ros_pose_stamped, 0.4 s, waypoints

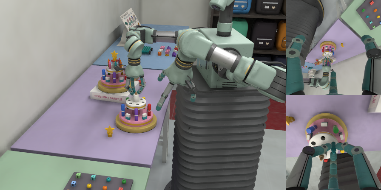R 430 -52 157, 0 -2 -100, -77 -64 1, 14, tips 0 -14 146, 13 8 146, -14 8 146. L 323 380 341, 17 -39 -91, 61 76 -22, 142, tips 0 82 147, 71 -41 147, -71 -41 147. Base. Camera 511 1413 831, -8 -90 -43, -100 8 1
right_pose: {position: {x: 0.4295, y: -0.0518, z: 0.1569}, orientation: {x: 0.905, y: -0.426, z: 0.004, w: 0.007}}
right_gripper: {position: 0.0143}
right_thumb: {thumb_x: 0.0000, thumb_y: -0.0142, thumb_z: 0.1460}
right_index: {index_x: 0.0132, index_y: 0.0077, index_z: 0.1462}
right_middle: {middle_x: -0.0137, middle_y: 0.0080, middle_z: 0.1460}
left_pose: {position: {x: 0.3234, y: 0.3803, z: 0.3413}, orientation: {x: 0.306, y: 0.927, z: -0.164, w: 0.144}}
left_gripper: {position: 0.1421}
left_thumb: {thumb_x: 0.0000, thumb_y: 0.0820, thumb_z: 0.1466}
left_index: {index_x: 0.0711, index_y: -0.0410, index_z: 0.1465}
left_middle: {middle_x: -0.0711, middle_y: -0.0411, middle_z: 0.1465}
base: {forward: 0.0000, left: 0.0000, turn_left: 0.000}

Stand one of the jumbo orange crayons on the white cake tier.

right_pose: {position: {x: 0.4298, y: -0.0529, z: 0.1660}, orientation: {x: 0.905, y: -0.426, z: 0.004, w: 0.007}}
right_gripper: {position: 0.0217}
right_thumb: {thumb_x: 0.0000, thumb_y: -0.0185, thumb_z: 0.1466}
right_index: {index_x: 0.0164, index_y: 0.0092, index_z: 0.1466}
right_middle: {middle_x: -0.0163, middle_y: 0.0096, middle_z: 0.1461}
left_pose: {position: {x: 0.3232, y: 0.3801, z: 0.3414}, orientation: {x: 0.306, y: 0.927, z: -0.164, w: 0.144}}
base: {forward: 0.0000, left: 0.0000, turn_left: -0.001}
